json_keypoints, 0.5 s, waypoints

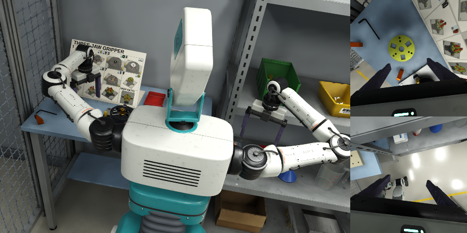R 349 -320 182, 0 0 -100, -34 -94 0, 128. L 527 498 91, 0 -1 -100, 88 -48 1, 128. Base. Camera -704 -27 969, 81 5 -58, 15 -98 12
{"right": {"points": [349.4, -319.9, 302.0, 374.0, -250.4, 181.8, 324.1, -389.7, 182.1]}, "left": {"points": [526.4, 499.3, 210.9, 591.5, 462.6, 91.4, 461.6, 533.4, 90.5]}, "base": [0.0, 0.0, 0.000]}

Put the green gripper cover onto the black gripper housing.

{"right": {"points": [349.7, -319.8, 301.9, 374.1, -250.2, 181.7, 324.3, -389.6, 182.1]}, "left": {"points": [526.2, 547.0, 156.1, 591.4, 511.8, 36.1, 461.4, 582.5, 36.0]}}
